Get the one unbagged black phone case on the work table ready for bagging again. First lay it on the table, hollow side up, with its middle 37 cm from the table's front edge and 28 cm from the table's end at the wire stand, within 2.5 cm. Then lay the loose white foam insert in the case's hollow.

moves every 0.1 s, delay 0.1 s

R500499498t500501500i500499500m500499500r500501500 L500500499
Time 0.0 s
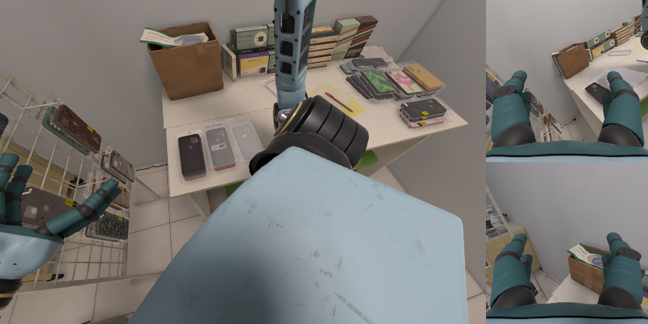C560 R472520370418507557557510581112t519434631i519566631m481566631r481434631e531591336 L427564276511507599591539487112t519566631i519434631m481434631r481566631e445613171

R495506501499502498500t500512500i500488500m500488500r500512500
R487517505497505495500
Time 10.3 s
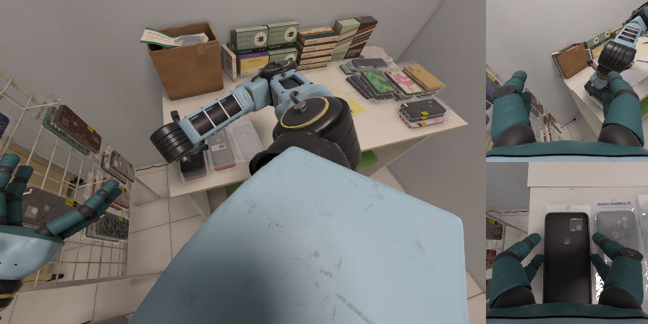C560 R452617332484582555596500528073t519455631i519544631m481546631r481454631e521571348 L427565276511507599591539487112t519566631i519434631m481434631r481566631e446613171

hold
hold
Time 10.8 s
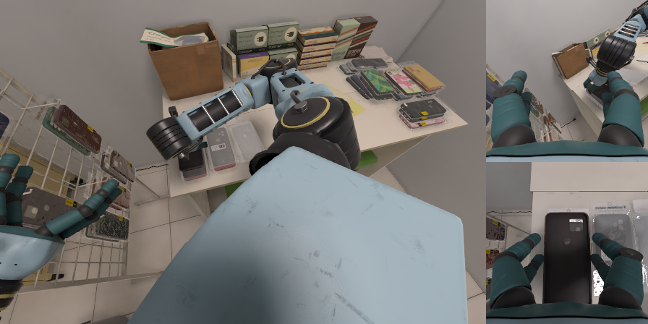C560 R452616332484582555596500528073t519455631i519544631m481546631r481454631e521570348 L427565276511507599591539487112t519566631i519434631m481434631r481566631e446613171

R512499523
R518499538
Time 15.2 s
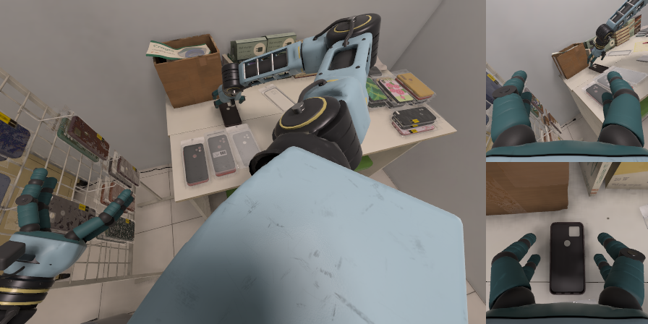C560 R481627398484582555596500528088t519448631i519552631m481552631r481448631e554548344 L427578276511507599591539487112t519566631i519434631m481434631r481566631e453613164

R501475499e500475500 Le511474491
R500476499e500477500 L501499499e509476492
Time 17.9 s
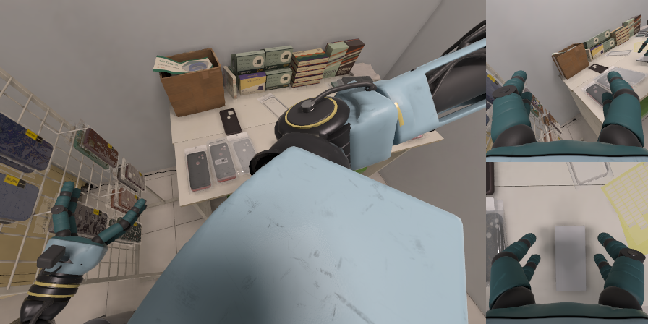C559 R550640358487588545596501527089t519448631i519552631m481552631r481448631e587529300 L426589276511507599591539487112t519566631i519434631m481434631r481566631e457613161

hold
hold
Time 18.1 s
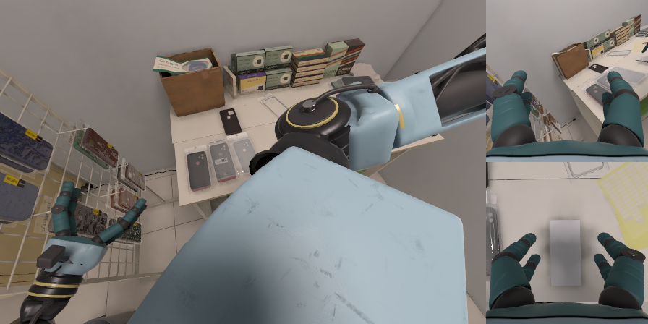C559 R551640357487588545596501527089t519448631i519552631m481552631r481448631e587528300 L426589276511507599591539487112t519566631i519434631m481434631r481566631e457613161

hold
hold
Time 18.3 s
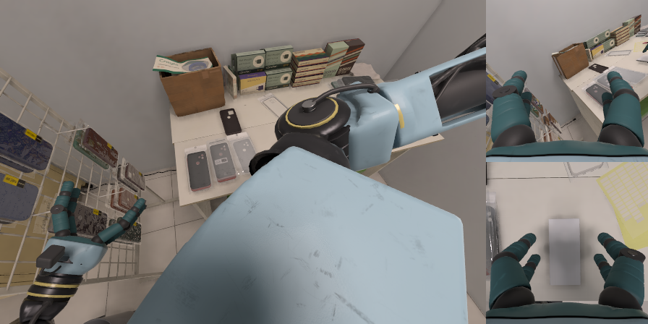C559 R552640357487588545596501527089t519448631i519552631m481552631r481448631e587528300 L426589276511507599591539487112t519566631i519434631m481434631r481566631e457613160

R497508501t500504500i500496500m500496500r500504500
R494517501500499500500
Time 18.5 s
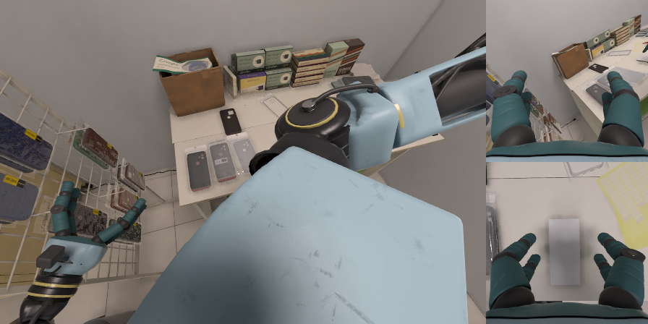C559 R551641357487588545596501527087t519448631i519552631m481552631r481448631e587529300 L426589276511507599591539487112t519566631i519434631m481434631r481566631e457613161

R494523502t500501500i500497500
R495523501t500505500i500491501m500491501r500509501
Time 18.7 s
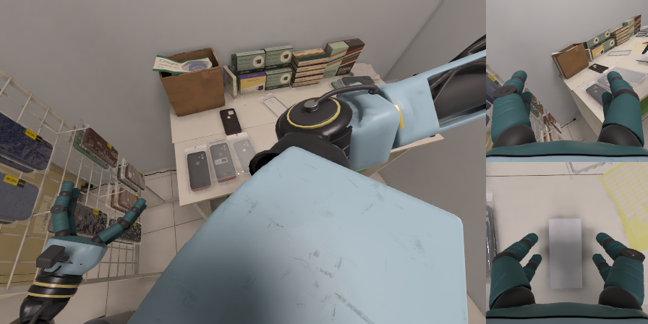C559 R550645357487588545596501527082t519451631i519549631m481549631r481451631e588533301 L426589276511507599591539487112t519566631i519434631m481434631r481566631e457613160

R498520500t500502500i500497500m500496500r500503500
R498516499t500506500i500492500m500492500r500508500
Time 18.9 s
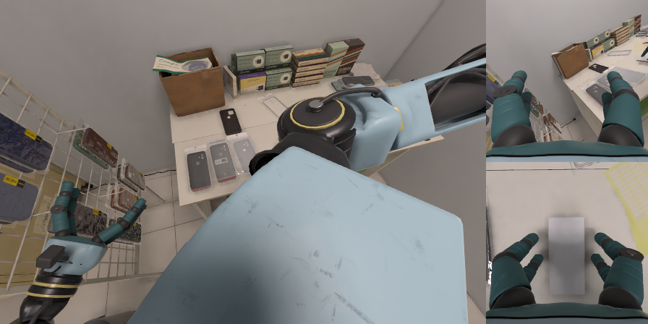C559 R550648358487588545596501527076t519453631i519545632m481545631r481455632e589538301 L426589276511507599591539487112t519566631i519434631m481434631r481566631e457613160

R499513499t500499500i500503500m500503500r500497500
R499510499i500504500r500496500
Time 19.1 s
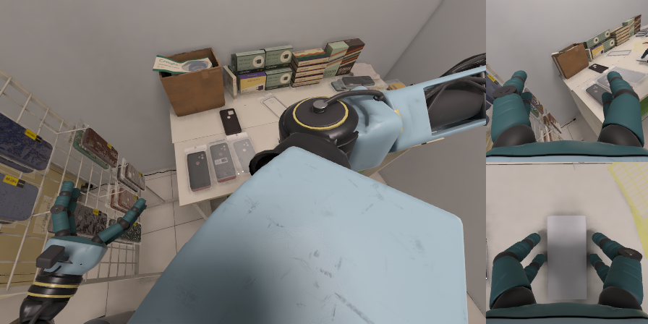C559 R550651358487588545596501528072t519455631i519543631m481543631r481457631e589541300 L426589276511507599591539487112t519566631i519434631m481434631r481566631e457613160

R500506499m500505500
hold
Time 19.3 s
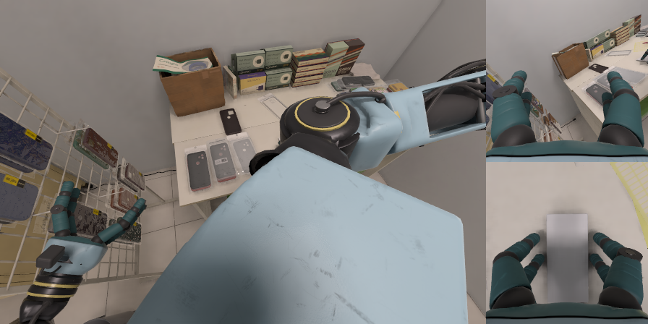C559 R550652358487588545596501527078t519453631i519547632m481547631r481453631e589543300 L426589276511507599591539487112t519566631i519434631m481434631r481566631e457613160

hold
hold
Rt500505500i500495500m500495500r500505500
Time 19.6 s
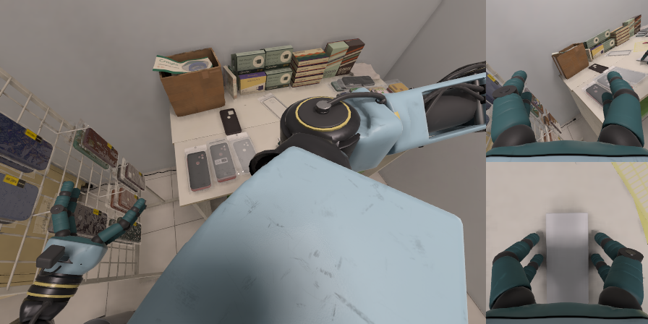C559 R550653358487588545596500527079t519452631i519548632m481547631r481452631e590543300 L426589276511507599591539487112t519566631i519434631m481434631r481566631e457613160

Rt500501500i500499500m500499500r500501500
Rt500504500i500493500m500492500r500507500
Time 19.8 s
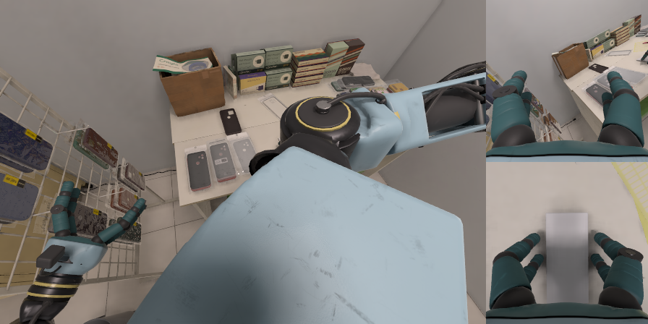C559 R550653358487588545596500527074t519455631i519546632m481546631r481455631e590543300 L426589276511507599591539487112t519566631i519434631m481434631r481566631e457613160

Rt500508500i500487500m500486500r500513500
Rt500510499i500486499m500484499r500515499
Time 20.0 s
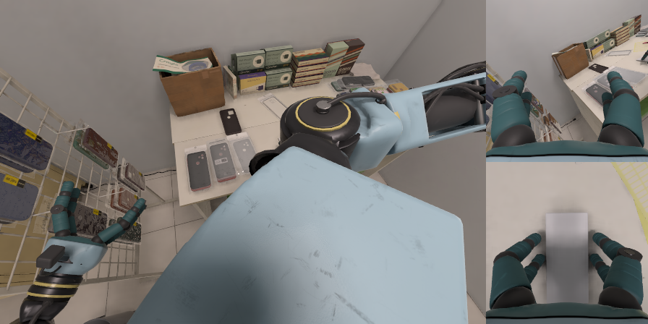C559 R550652358487588545596500527067t519458631i519541632m481542631r481459632e589543300 L426589276511507599591539487112t519566631i519434631m481434631r481566631e457613160

Rt500510499i500486499m500485499r500514499
Rt500511499i500487498m500485498r500514498
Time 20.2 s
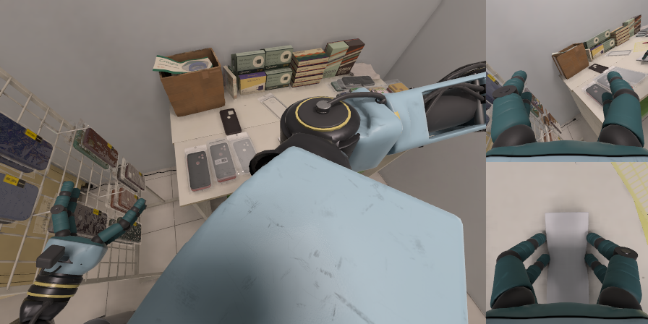C559 R550652358487588545596500527051t519465631i519532631m481533631r481467631e590543300 L426589276511507599591539487112t519566631i519434631m481434631r481566631e457613161

Rt500498500i500505500m500504500r500495500
Rm500509500r500491500
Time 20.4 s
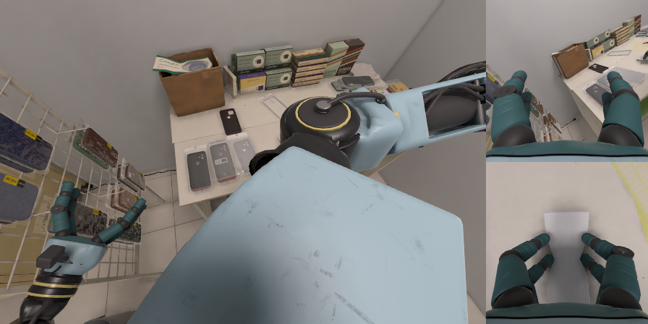C559 R550653358487588545596501527043t519469631i519528630m481529630r481471631e589543300 L426589276511507599591539487112t519566631i519434631m481434631r481566631e457613160

Rm500511501r500489501
Rm500508500r500493500
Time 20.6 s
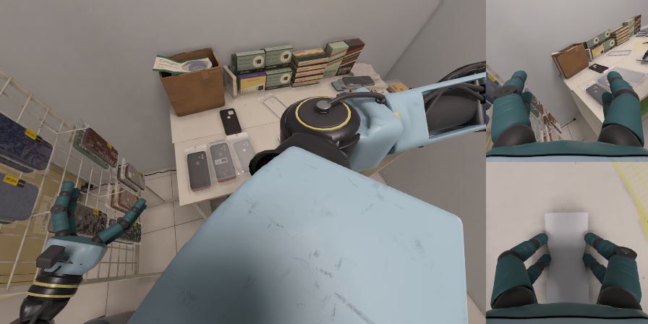C559 R550652358487588545596501527056t519464631i519535631m481537631r481463631e590543300 L426589276511507599591539487112t519566631i519434631m481434631r481566631e457613161

Rr500498500
R500499500m500503500r500502500e501502497
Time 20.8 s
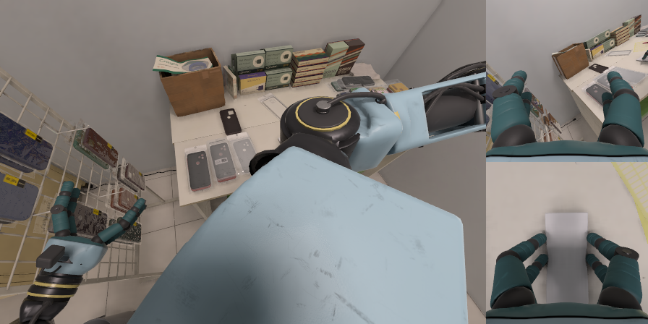C559 R550653358487588545596501527057t519463631i519537631m481540631r481460631e590543300 L426589276511507599591539487112t519566631i519434631m481434631r481566631e457613160

R499492500
R497483501m500498500
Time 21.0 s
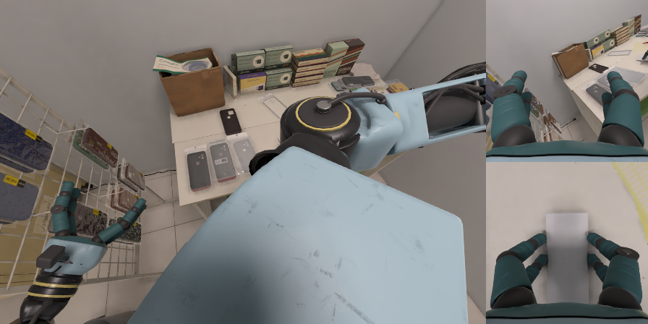C559 R550652358487588545596501527058t519463631i519537631m481541631r481461631e590543299 L426589276511507599591539487112t519566631i519434631m481434631r481566631e457613160

R493476503m500496500
R490475505
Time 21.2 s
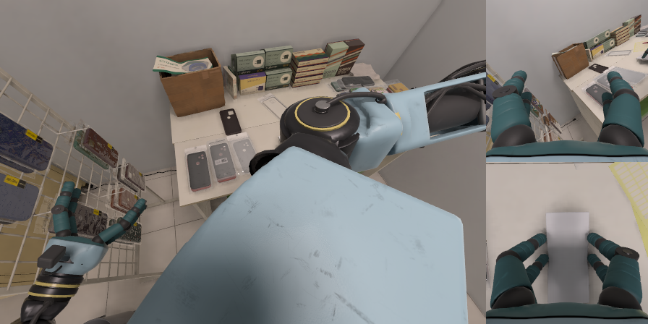C559 R549649358487588545596501527058t519463631i519537631m481540631r481462631e589540300 L426589276511507599591539487112t519566631i519434631m481434631r481566631e457613160

R490481505
hold
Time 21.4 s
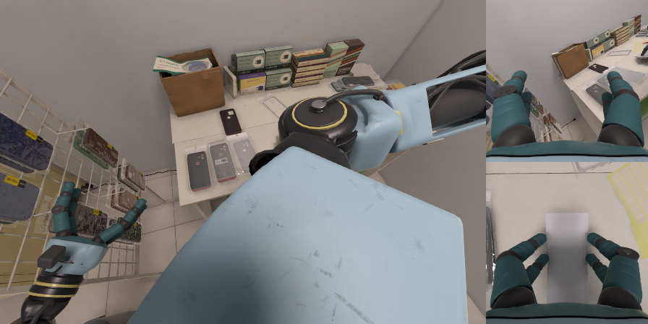C559 R547645359487588545596501527058t519463631i519537631m481539631r481462631e589537301 L426589276511507599591539487112t519566631i519434631m481434631r481566631e458613160

hold
hold
